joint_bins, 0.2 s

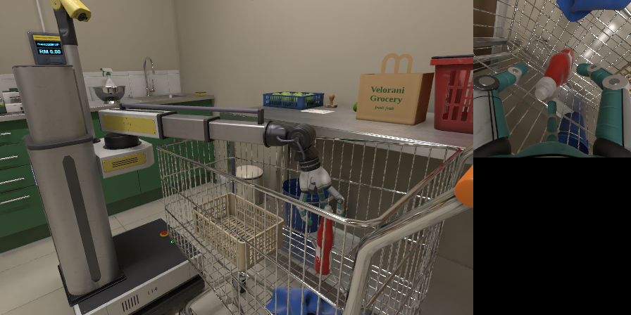R joints 70 186 186 0 -71 -163, 350 -840 693, 11 -31 -95, -2 95 -31, 88, tips 0 -52 146, 45 26 146, -45 26 146. Torso joints 446. Camera -302 -1211 1112, 61 73 -31, 76 -65 -3

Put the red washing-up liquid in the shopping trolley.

128 128 128 128 128 128 158 128 128 128 128 128 128 128 128 128 134
